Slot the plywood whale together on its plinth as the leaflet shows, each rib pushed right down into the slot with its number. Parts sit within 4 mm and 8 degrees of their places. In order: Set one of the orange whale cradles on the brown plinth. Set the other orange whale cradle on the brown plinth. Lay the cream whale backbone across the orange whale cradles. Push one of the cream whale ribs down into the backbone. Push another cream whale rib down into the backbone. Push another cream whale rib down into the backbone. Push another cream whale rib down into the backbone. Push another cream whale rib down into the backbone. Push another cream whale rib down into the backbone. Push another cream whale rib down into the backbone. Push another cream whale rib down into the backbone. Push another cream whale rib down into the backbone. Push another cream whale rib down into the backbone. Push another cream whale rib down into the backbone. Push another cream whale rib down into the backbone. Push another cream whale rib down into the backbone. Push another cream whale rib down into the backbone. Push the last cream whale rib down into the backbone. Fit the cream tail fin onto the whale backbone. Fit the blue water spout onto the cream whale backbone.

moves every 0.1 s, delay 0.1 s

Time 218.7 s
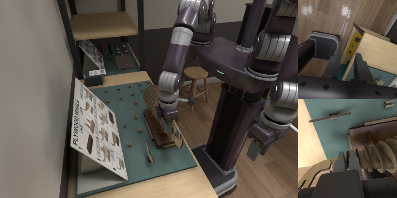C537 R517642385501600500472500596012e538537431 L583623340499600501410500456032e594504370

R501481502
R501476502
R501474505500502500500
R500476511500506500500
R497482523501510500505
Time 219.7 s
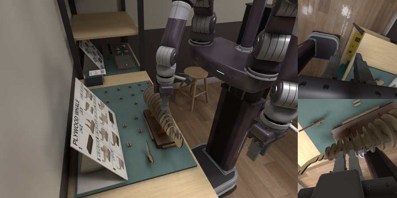C537 R514626405500600499497501600012e538516445 L583623340499600501410500456032e594504370

R493494556501517500500
R493493556501516500500
R493493556501516500503
R493494558501517500500
R493497557501517500500
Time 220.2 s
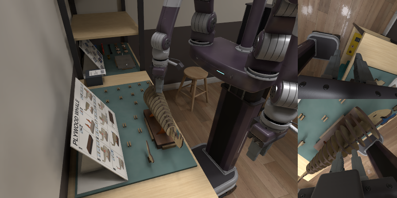C537 R511623434500600499527501596021e535506462 L583623340499600501410500456032e594504370

R493500555501516500500
R493503550501515500500
R494505542501513500500
R495507537501511500503
R496511537502511500500
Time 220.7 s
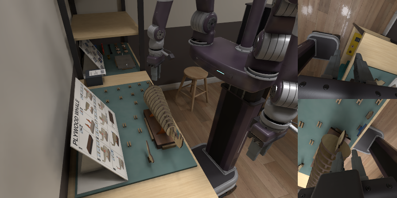C537 R507623460500600498553501585021e532503476 L583623340499600501410500456032e594504370

R494516540501513501500
R493520546501515501500
R493523550501516500504
R493525550501516500500
R494526551501517501500
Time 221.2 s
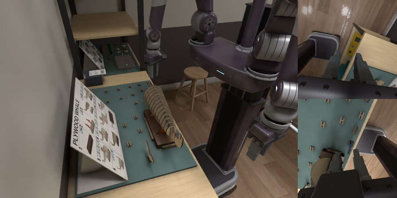C537 R504632482500600499572500569028e523508487 L583623340499600501410499456032e594504370

R495525551501517501500
R496526551501517500503
R495526550501516501500
R495527547501516501500
R494526544501515501500
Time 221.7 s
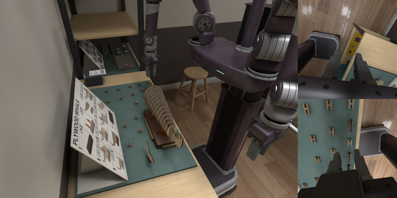C537 R500646508500600499590500544031e513520507 L582623340499600501410500456032e594504370

R496525534501512500500
R498523521501507501500
R500517509501503501504
R501508503
R501502501500500501497
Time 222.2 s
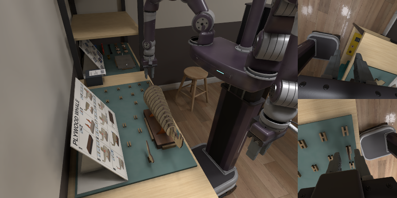C537 R498658523500600500596500527035e509532519 L582623340499600500410499456032e594504370

hold
hold
hold
hold
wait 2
R501499499
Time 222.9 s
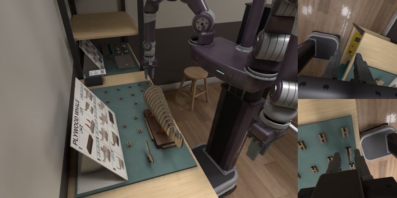C537 R498659523499600500596501527032e509533519 L582623340499600500410500456032e594504370

hold
hold
hold
R501509501500500500494
R501518501500500499490
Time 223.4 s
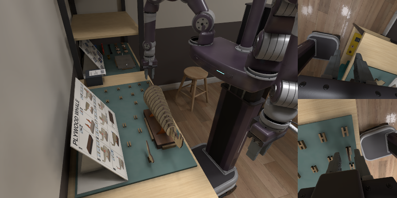C537 R498659523499600500596501527032e509533519 L582623340499600500410500456032e594504370

R502520501
R501517500
R501510500e501510500 Le500500499
hold
hold
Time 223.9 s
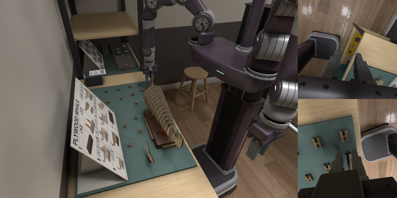C537 R498668523500600500596500527022e506541520 L582623340499600500410500456032e594504370

R501499500500500500478
hold
hold
hold
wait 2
R501494501
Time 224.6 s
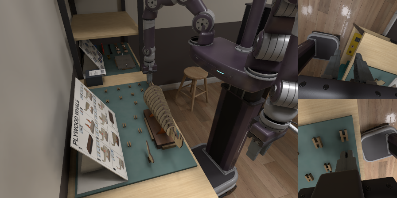C537 R498668523500600500596500527004e507541520 L582623340499600500410500456032e594504370

R501488501
R501481501
R501476500
R501476500
R502480500
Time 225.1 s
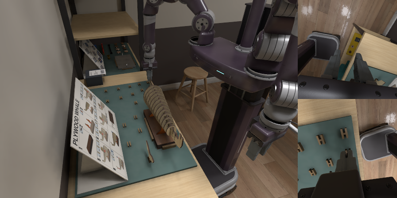C537 R498660523500600500596500527004e509534519 L582623340499600500410500456032e594504370

R501488500
hold
hold
hold
R502494492500497500500
